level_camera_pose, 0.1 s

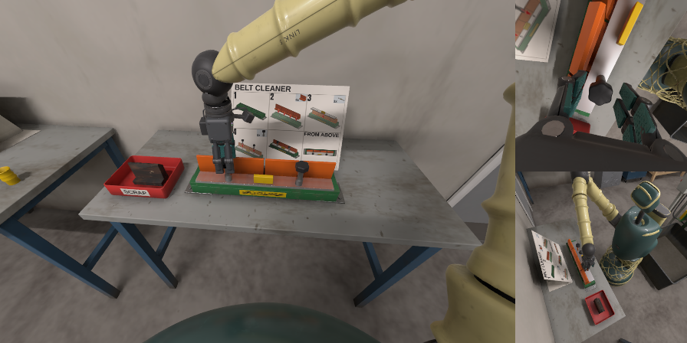R -92 344 434, 0 100 0, 3 0 -100, 58. Camera 1285, 0 67 75, 100 0 0
R477586359500600500503500400058

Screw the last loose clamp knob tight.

R477585359500600500503500400058
